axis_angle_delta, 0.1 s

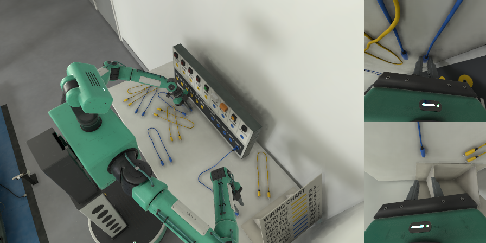R 405 -543 916, 10 -64 -77, 99 16 -1, 33. L 666 110 817, 22 -61 -76, 96 26 7, 14. Base. Camera -26 -627 2127, 37 43 -82, 77 -64 0

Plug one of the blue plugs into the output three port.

right position: 0.0 0.0 0.0; rotation: 0.66 -0.71 -0.25 0.1
left position: 0.0 0.1 0.1; rotation: 0.61 0.79 -0.03 0.1; gripper: 0.0
base: 0.0 0.0 0.0
